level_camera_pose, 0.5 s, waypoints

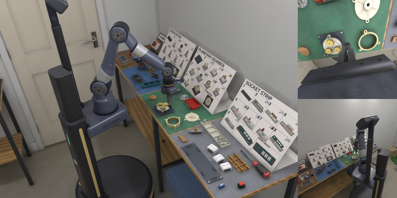R 43 989 1441, 1 100 0, 48 -1 -87, 6. Base. Camera 1088, -5 55 83, 100 8 0
R511747610501600500548499413006 B500500500

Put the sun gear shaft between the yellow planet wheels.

R501749625500600500551500414000
